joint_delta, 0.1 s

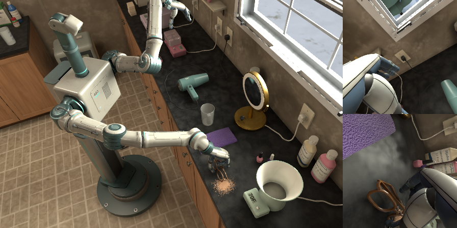R joints 93 9 65 44 -80 -47 4, 767 -73 28, 24 -38 -89, 73 67 -9, 37, tips 15 9 122, 15 85 123, 6 36 87, -9 32 79, -18 32 70. L joints 103 -16 -134 105 -139 130 94, 369 472 406, 0 0 -100, -59 -81 0, 93, tips 15 10 122, 21 -103 119, 4 -105 123, -13 -106 119, -28 -102 98. Torso joints 792. Camera 915 -683 1135, -34 57 -75, 91 40 -11

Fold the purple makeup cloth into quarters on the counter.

R500500500500500500500494t500504500i500494500m500500500r500500500l500500500
